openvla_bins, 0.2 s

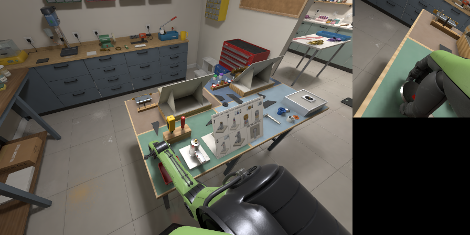R -148 234 860, -11 73 68, -39 -66 64, 39, tips 15 20 124, 24 72 125, 6 75 125, -10 43 56. Base. Head -33 46. Camera 804, 0 -70 -72

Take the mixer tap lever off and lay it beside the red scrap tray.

128 129 128 128 128 128 63 128 128 128 128 128 128 128 128 128 128 128 128 128 128 128 128 128
